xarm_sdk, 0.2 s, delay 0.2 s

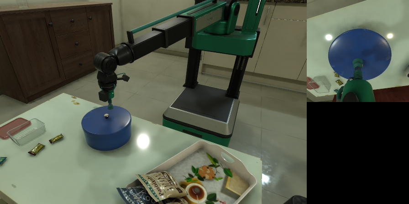R 789 -249 122, 0 0 -100, 0 100 0, 40. Camera 1283 194 548, -76 -38 -52, -46 89 2
arm.set_servo_cartesian([789.4, -249.1, 121.8, -180.0, 0.1, -179.8])
arm.set_gripper_position(850)

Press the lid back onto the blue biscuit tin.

arm.set_servo_cartesian([776.8, -244.1, 176.9, -180.0, 0.1, -179.8])
